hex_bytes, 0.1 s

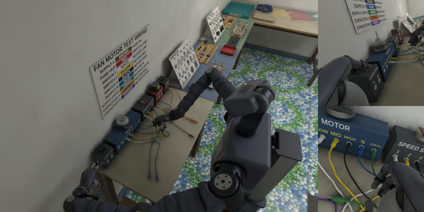R 7 1105 891, -22 94 -26, -76 0 65, 11, tips 17 28 107, 18 66 108, 7 44 74, -10 40 66, -21 40 59. L -283 1013 512, 36 80 48, 13 47 -87, 96, tips 15 12 123, 21 -106 124, 4 -106 125, -13 -107 122, -28 -104 102. Camera 1166, 1 70 71, 100 -1 0

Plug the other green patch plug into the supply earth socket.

8677DD8838307E5790E1E800800800800800800800800800800800800800800800800800800800800800000800800800800800800800800800800800800800800800
